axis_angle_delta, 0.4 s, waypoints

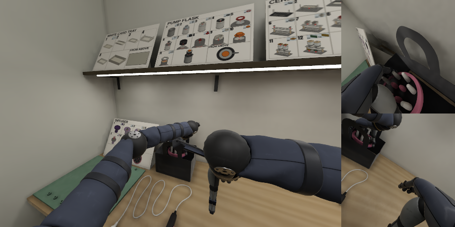R 435 76 235, 0 0 -100, 100 0 0, 96, tips 15 -12 123, 21 106 124, 4 106 125, -13 107 122, -28 104 102. L 713 355 133, 8 1 -100, -17 -99 -3, 96, tips 15 19 120, 21 -108 123, 4 -109 124, -12 -105 121, -28 -101 104. Base. Head 32 14. Camera 130 49 542, 83 51 -25, 52 -85 0

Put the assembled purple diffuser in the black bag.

right position: 0.0 0.0 0.0
left position: 0.0 -0.1 -1.8; rotation: -0.52 -0.85 -0.09 0.1; thumb: -0.2 -0.8 0.2; index: -0.1 0.8 0.3; middle: 0.0 0.6 0.1; ring: 0.1 0.5 0.1; little: 0.0 0.0 0.0
base: 0.0 0.0 0.0
